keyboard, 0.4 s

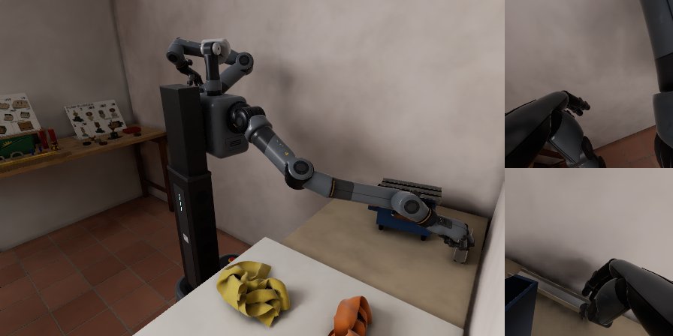R 636 601 778, 42 89 15, 76 -26 -60, 11, tips 17 33 123, 25 61 124, 6 61 124, -13 40 66. L -316 186 1612, -1 100 1, -49 0 -87, 96, tips 17 13 122, 29 -106 123, 6 -107 125, -18 -107 121. Base. Camera 1424, -1 37 93, 100 4 0

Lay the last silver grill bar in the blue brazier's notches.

R> a1 f22 w1
